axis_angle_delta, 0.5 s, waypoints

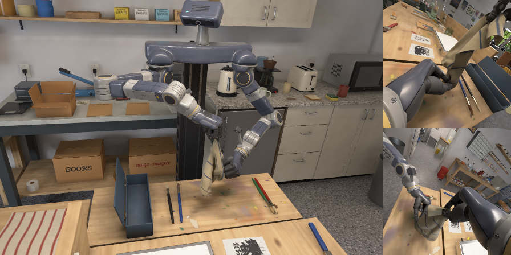R 486 -49 294, 1 21 -98, 35 91 20, 0, tips 15 42 125, 16 56 127, 7 45 63, -10 43 56, -22 42 51. L 454 -17 117, -1 -88 -47, -100 1 0, 0, tips 14 -39 125, 17 -52 126, 6 -45 63, -10 -42 56, -22 -41 51. Base. Camera 1336 -342 777, -87 21 -44, 21 98 5

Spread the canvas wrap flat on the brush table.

right position: 0.0 -0.9 0.0; gripper: 0.0; thumb: 0.1 1.2 -0.4; index: 0.3 -1.8 -0.6; middle: 0.0 0.0 0.1; ring: 0.0 0.0 0.0; little: 0.0 0.0 0.0
left position: 0.3 4.2 2.2; rotation: 0.92 -0.20 -0.33 1.2; thumb: 0.2 -1.6 -0.5; index: 0.2 1.3 -0.5; middle: 0.0 0.0 0.0; ring: -0.1 -0.1 -0.1; little: 0.0 -0.1 -0.1
base: 0.0 0.0 0.0
